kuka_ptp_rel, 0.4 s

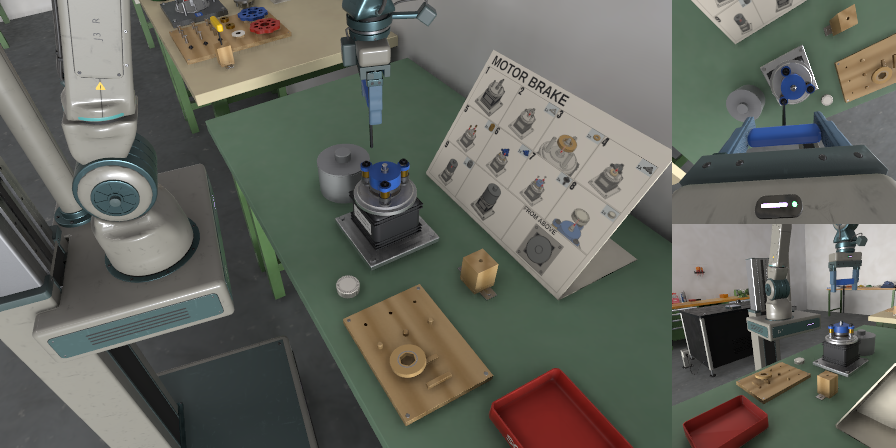R joints 1 11 7 109 -1 61 17, 486 35 296, -1 0 -100, -20 -98 0, 84. Torso joints 544. Base. Camera 247 -672 737, 15 70 -70, 95 -29 -8

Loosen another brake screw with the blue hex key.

PTP_REL {A1 -4.76, A2 -0.98, A3 -4.84, A4 2.81, A5 1.24, A6 -2.38, A7 46.55}
GRIP(74.1)
